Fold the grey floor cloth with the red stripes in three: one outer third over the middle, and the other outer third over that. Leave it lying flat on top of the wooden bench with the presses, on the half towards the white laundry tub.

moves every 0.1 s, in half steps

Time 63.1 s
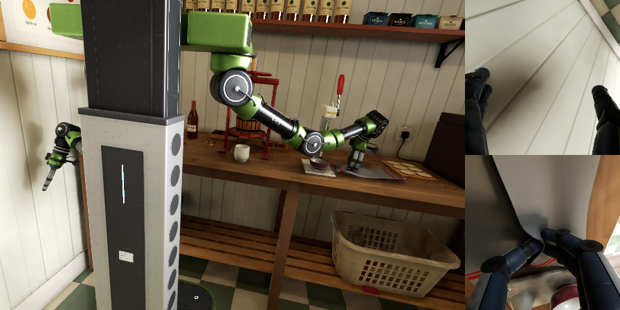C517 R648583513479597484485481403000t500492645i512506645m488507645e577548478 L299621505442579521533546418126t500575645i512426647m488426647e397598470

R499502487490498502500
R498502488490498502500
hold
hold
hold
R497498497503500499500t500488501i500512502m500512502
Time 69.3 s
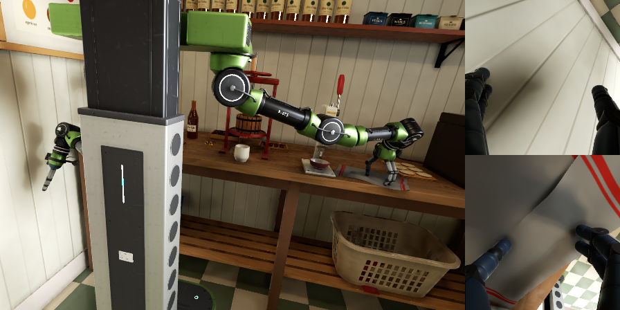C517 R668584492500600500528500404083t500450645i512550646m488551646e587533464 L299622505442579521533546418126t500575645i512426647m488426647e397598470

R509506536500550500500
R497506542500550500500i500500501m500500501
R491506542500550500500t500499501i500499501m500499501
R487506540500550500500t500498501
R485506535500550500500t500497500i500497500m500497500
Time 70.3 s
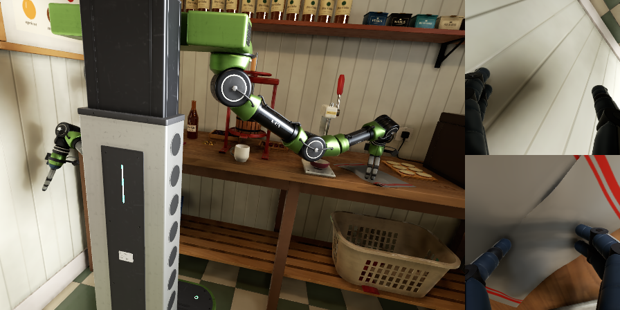C517 R665584505500600500453499412084t500449646i512550647m488550647e577552471 L299622505442579521533546418126t500575645i512426647m488426647e397598470

R490506513500552500500
R490506513500552500500
R491506511500548500500t500499499
R492506508500532500500
R494502504t500500499
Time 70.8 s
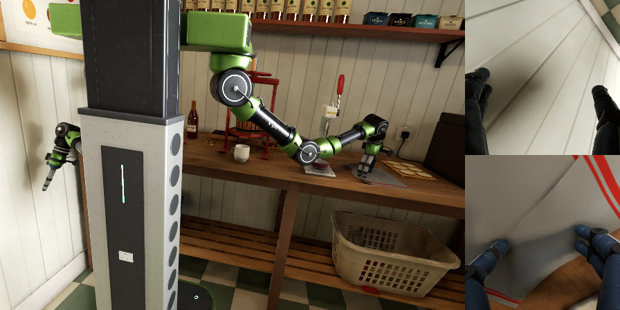C517 R664584508499600500425499434085t500447645i512549647m488549647e573557474 L299622505442579521533546418126t500575645i512426647m488426647e397598470

R495482502500506500500
R496462500t500501500m500501500
R498460499i500501500m500501500
Rt500501501
hold
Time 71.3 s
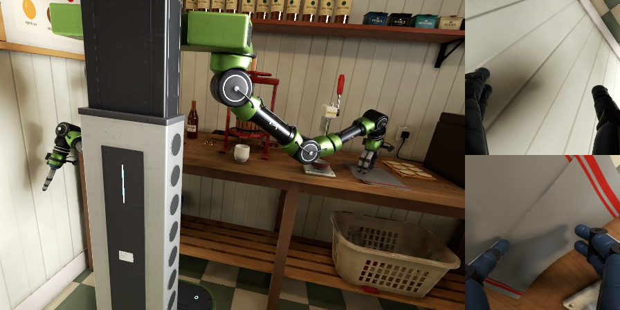C517 R664579508499600499423499436084t500448645i512549647m488549647e574556475 L299621505442579521533546418126t500575645i512426647m488426647e397598470

hold
hold
R496492500500474500500
R495486502500446500500
R492480503499428497500
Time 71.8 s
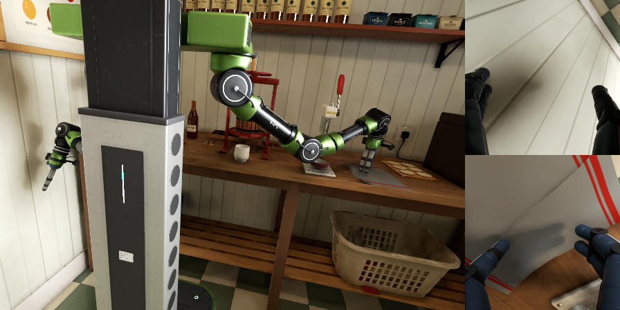C517 R663578509500600499438499422084t500449646i512549647m488549647e575554474 L299621505442579521533546418126t500575645i512426647m488426647e397598470

R492480503501426498500
R494480504501426498500
R495482502501424498500
R495490502501424498500
R493500501501424498500
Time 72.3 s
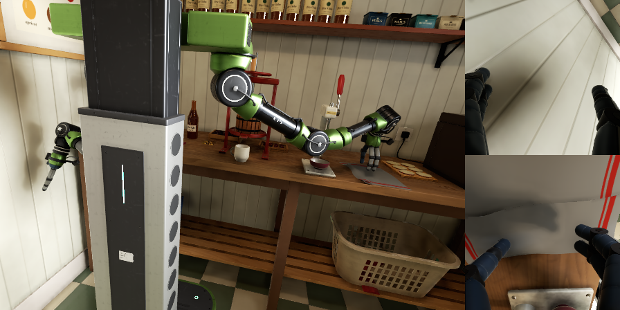C517 R663575510502600499493499400084t500449646i512550647m488549647e580546473 L299621505442579521533546418126t500575645i512426647m488426647e397598470

R494504504501426498500
R494506504501426498500
R494506504501426498500
R492508503500428500500
R493524501500450500500
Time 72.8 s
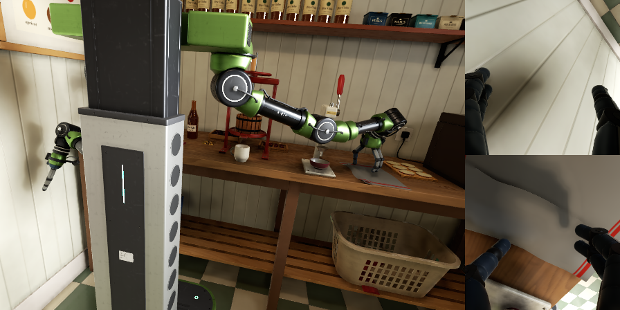C517 R662578511503600501548499412084t500449646i512550647m488549647e585534474 L299621505442579521533546418126t500575645i512426647m488426647e397598470

R496540500
R496544498
R498532499
hold
R496506498500504500500
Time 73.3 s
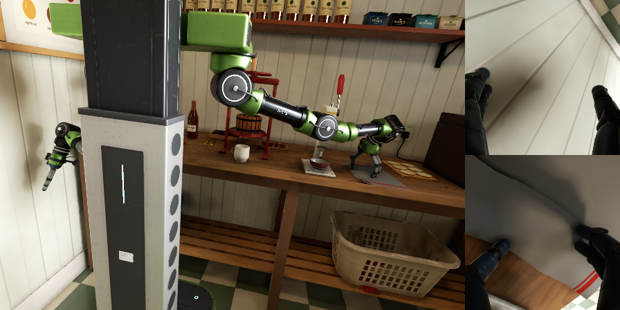C517 R662584511503600501553499415084t500449646i512550647m488550646e585532474 L299621505442579521533546418126t500575645i512426647m488426647e397598470

R488506497499516502500
R480506496498532504500
R472506495499544506500
R469506491499548506500
R469506485500548504500
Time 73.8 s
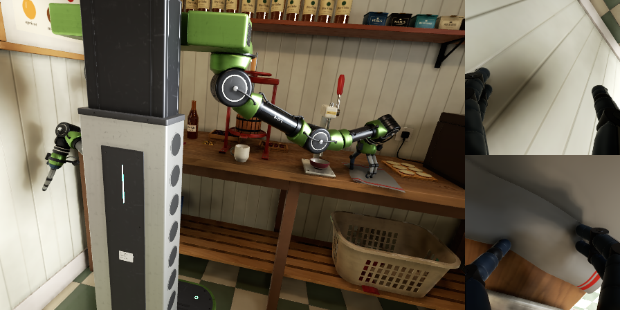C517 R658584510501600499529499404084t500449646i512550647m488551646e581544473 L299622505442579521533546418126t500575645i512426647m488426647e397598470

R471506481501546503500
R473506478502546501500
R477506477502544501500i500501500
R483504484501532503500
Rm500498501
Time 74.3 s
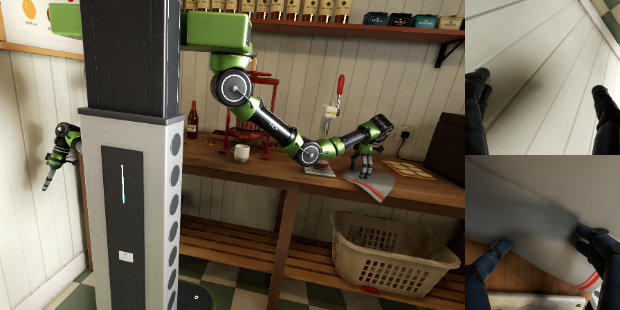C517 R653584507500600499500499400085t500448646i512550646m488551646e574557471 L299622505442579521533546418126t500575645i512426647m488426647e397598470

hold
Rt500501499
R497506497
hold
hold
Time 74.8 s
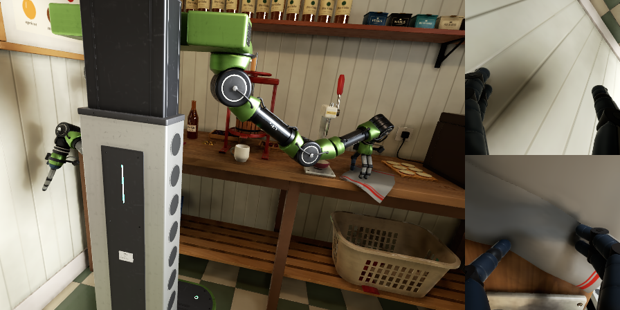C517 R653584506500600498499498400084t500449645i512550646m488550647e574557471 L299622505442579521533546418126t500575645i512426647m488426647e397598470

R498506490502516501500t500500501
R501506487503530499500
R511504489503540499500m500498500
R522506499502542501500
R528506510502542501500
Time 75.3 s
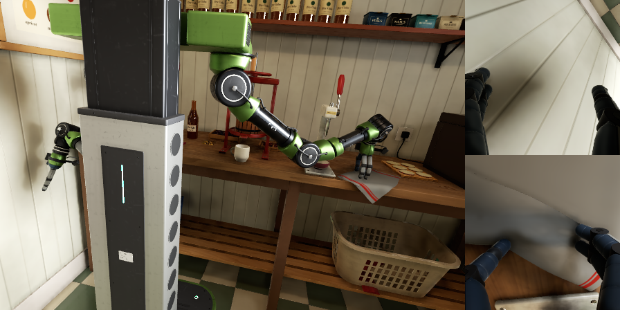C517 R656584506499600499476499403084t500449646i512550646m488551647e573558470 L299622505442579521533546418126t500575645i512426647m488426647e397598470

R529506519501542498500
R526506522501542498500
R523506523501542498500
R519506521500542500500
R518506519500542500500t500499500
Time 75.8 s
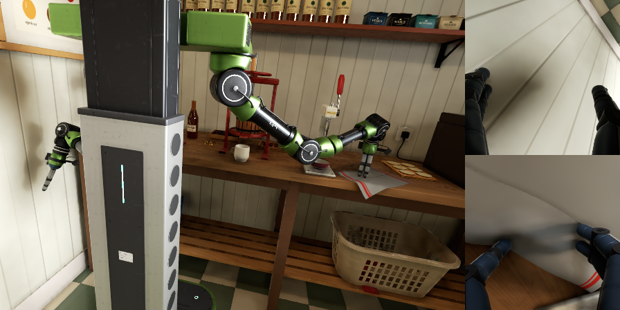C517 R662584510499600499446499416084t500450646i512551646m488551646e574556473 L299622505442579521533546418126t500575645i512426647m488426647e397598470

R514506513501542498500m500496501
R513506505501542498500i500499501
R511506500500544500500
R510506498500544500500
R511506494501542498500i500498500
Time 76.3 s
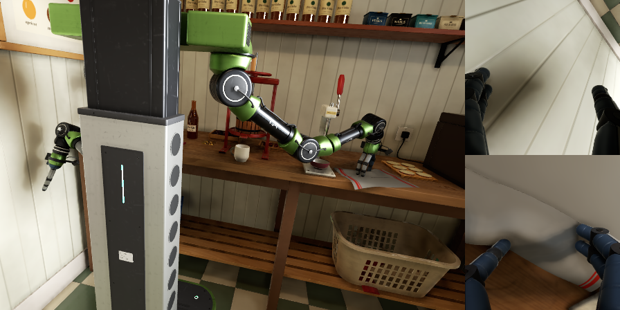C517 R665584511499600499422498437085t500449646i512551647m488551647e574555476 L299622505442579521533546418126t500575645i512426647m488426647e397598470

R510506491501540498500i500500499m500498500
R506506492501528498500t500505500i500498500m500497500
Rt500509500i500495500m500494500
Rt500508500
hold
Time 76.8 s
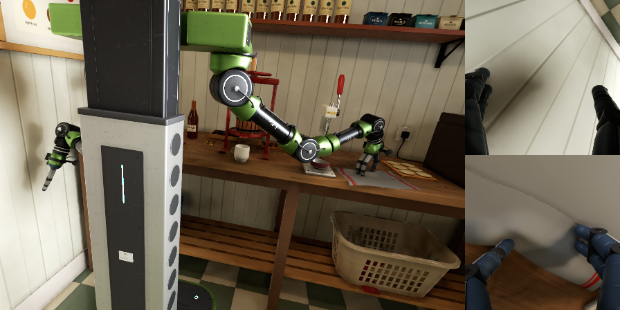C517 R666584510499600499414499449077t500455645i512548646m488549646e573555477 L299622505442579521533546418126t500575645i512426647m488426647e397598470

Ri500496500m500494500
Rm500495500
Rt500501500
R498502499
R498488499
R501472498502498501500
